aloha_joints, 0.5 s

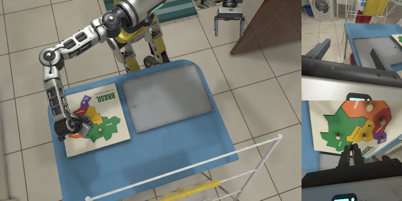R joints 80 98 -88 75 -67 97 55, 269 -568 108, -8 40 -91, -98 -20 -1, 12. L joints 11 36 18 137 -105 79 -12, 414 207 257, 68 -64 -36, -70 -72 -5, 110. Torso joints 354. Base. Camera 652 -581 1219, -23 26 -94, 67 74 4
[0.197, 0.624, 0.321, 2.393, -1.824, 1.375, -0.211, 1.00, 1.397, 1.707, -1.531, 1.304, -1.167, 1.687, 0.958, 0.11, 0.354, 0.000, 0.000, 0.000]

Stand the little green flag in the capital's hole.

[0.200, 0.625, 0.320, 2.391, -1.824, 1.376, -0.209, 1.00, 1.355, 1.705, -1.780, 1.008, -0.824, 1.769, 0.732, 0.00, 0.354, 0.000, 0.000, 0.000]
